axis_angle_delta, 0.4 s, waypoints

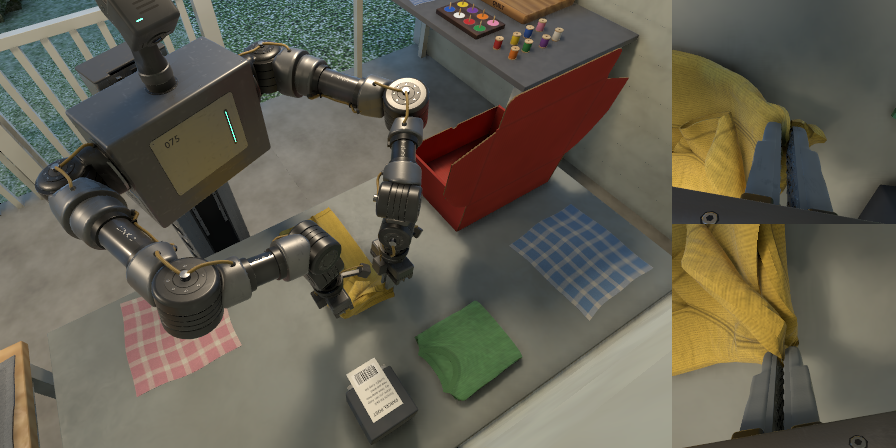R 536 -12 868, 11 8 -99, 94 -32 8, 3. L 584 121 868, 4 -13 -99, 95 -31 8, 7. Base. Camera 818 -278 1777, -41 41 -82, 75 66 -5

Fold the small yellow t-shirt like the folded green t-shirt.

right position: -4.0 1.3 4.0; rotation: -0.27 -0.96 -0.01 2.7; gripper: 0.1
left position: -4.0 1.2 3.9; rotation: -0.25 -0.97 0.03 2.7; gripper: 0.7
base: 0.0 0.0 0.0
